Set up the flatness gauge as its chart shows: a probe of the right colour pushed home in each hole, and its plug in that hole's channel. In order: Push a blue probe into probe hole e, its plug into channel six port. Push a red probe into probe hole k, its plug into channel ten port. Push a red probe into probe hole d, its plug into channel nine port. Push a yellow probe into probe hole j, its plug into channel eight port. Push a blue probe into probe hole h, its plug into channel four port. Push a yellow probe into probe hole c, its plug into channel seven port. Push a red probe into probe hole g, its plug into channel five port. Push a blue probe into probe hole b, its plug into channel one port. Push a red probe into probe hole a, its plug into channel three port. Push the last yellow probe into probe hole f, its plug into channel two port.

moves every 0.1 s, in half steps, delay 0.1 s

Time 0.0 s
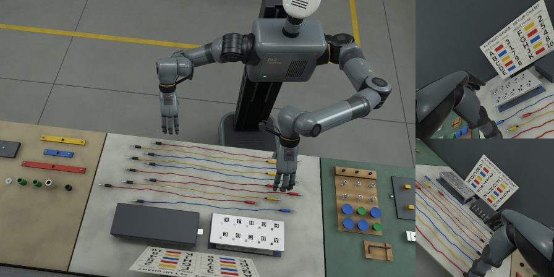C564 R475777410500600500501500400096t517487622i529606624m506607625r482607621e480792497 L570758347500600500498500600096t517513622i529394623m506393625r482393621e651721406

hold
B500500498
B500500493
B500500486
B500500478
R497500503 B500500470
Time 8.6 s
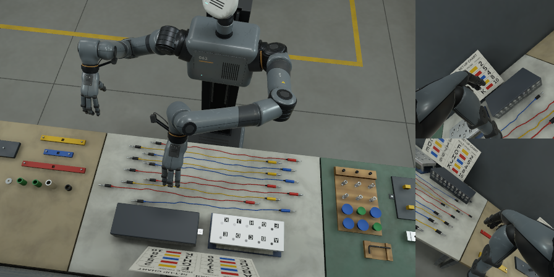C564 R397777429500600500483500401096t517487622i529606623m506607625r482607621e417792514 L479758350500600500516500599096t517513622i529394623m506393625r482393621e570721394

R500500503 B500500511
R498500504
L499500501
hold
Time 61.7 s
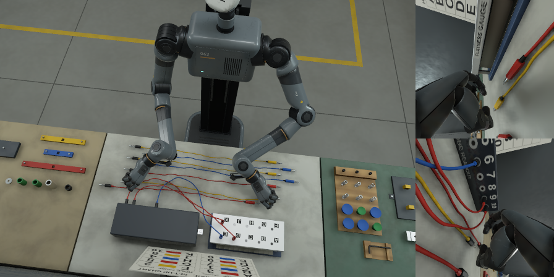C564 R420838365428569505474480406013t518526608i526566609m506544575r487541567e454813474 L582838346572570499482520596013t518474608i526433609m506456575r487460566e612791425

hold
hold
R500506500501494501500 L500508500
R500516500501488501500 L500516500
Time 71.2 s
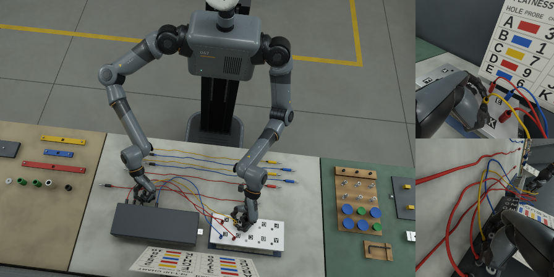C564 R437838340466561428594521474001t515533607i525556610m506545563r486543556e407772458 L537821314434568468444485582001t515467607i525443610m506455564r486458556e593802429

R498502472 L500532494
R499502476 L500528494
R499502482 L502526496
R499502482 L500528497
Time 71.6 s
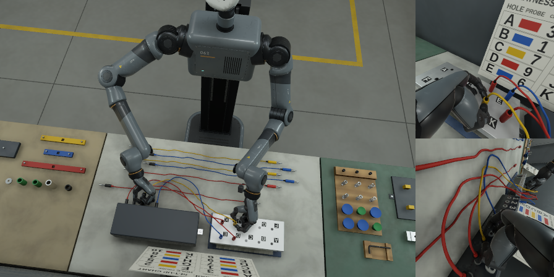C564 R437838337466561428594521474001t515533607i525556610m506545563r486543556e408772455 L537823314434568467444485582001t516467607i525443610m506455563r486458556e593802430

hold
hold
R499500487t503512495i499488493 L502522496t502488495i499512493
R502496496t499500500i500499500 L504514499t500500501i500501500
R504488510499504499500t500499500i500501500 L514498503504502496500t500501500i500499500
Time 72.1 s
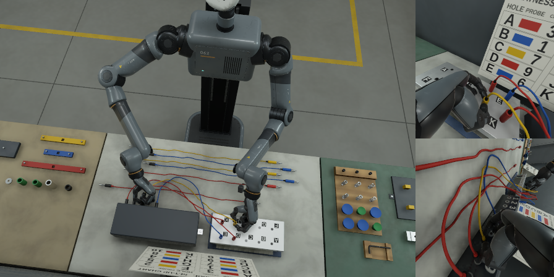C564 R437837337466561428594521474001t515533607i525556610m506545563r486543556e408772455 L537823314434568468444485582001t516467607i525444610m506455563r486458556e593803430

R506478527499508499500t500498500i500502500 L528482512503502492500t500502500i500498500
R508472544497516497500t500497500i500502500 L544466527501504483500t500502499i500497500
R509470554493526495500t501496500i501506500m500499502r500499502 L558470545504508472500t501505500i501493500m500501503r500501502
R511476556490538493500t501492501i501509499m500499505r500499505 L566486553506510462500t501507501i501491499m500500506r500501505e562486516
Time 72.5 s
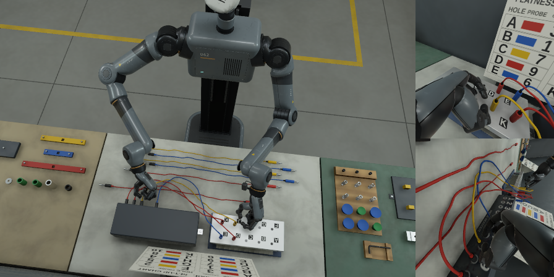C564 R438833343462560430592519466004t515531607i525558610m506545563r486543556e407775463 L545819318441575471445488583005t516469607i525441610m506455563r486458556e598802431

R507486551489546491500t502495500m500500506r500497506 L567500555507512455500t501504500m500500506r500500506
R505494547489550488500t501498500m500500506r500498506 L569512556508514449500m500500506r500501506
R505498547488552490500m500500506r500499505 L567514558509514448500i500499500m500500505r500501505
R507500548489554491500m500500505r500500504 L566518559509514448500m500501505r500501504
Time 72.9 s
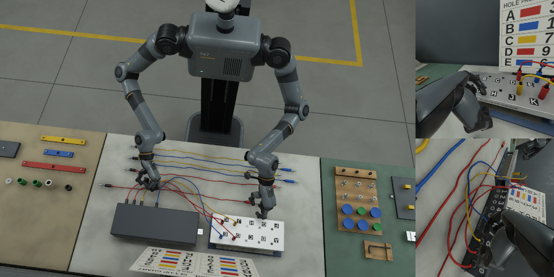C564 R440830355445559441577509437013t517526608i526567609m506544570r487540563e417792479 L561821330467592479451503587013t517474607i526433609m506455570r487459563e610799436

R507502548489552491500m500500504 L564518558509514448500
R508502547489552491500 L564520558508514447500e550474522
R507504546489552491500 L563522556509512448500m500500501e549472523
R510504546489552491500 L563522556509512448500e544472524
